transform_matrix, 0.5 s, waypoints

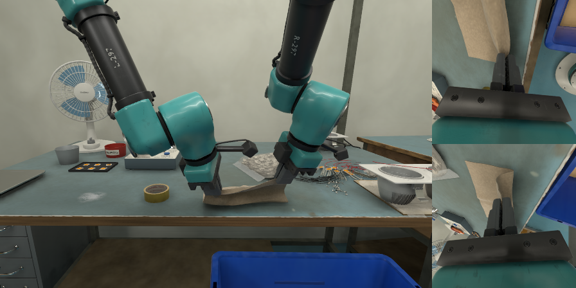R 739 -154 74, 18 37 -91, -64 -66 -39, 2. L 623 -25 58, 46 1 -89, -83 -34 -43, 3. Camera 223 -285 277, 82 52 -23, 53 -85 1
right matrix: 0.748 -0.638 0.183 0.739 -0.654 -0.662 0.367 -0.154 -0.114 -0.394 -0.912 0.074; gripper: 0.002
left matrix: 0.310 -0.833 0.458 0.623 -0.939 -0.343 0.011 -0.025 0.148 -0.434 -0.889 0.058; gripper: 0.003

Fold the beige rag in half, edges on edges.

right matrix: 0.739 -0.665 0.108 0.758 -0.661 -0.684 0.309 -0.141 -0.132 -0.300 -0.945 0.074; gripper: 0.000
left matrix: 0.323 -0.866 0.382 0.640 -0.930 -0.366 -0.042 -0.012 0.176 -0.342 -0.923 0.061; gripper: 0.005
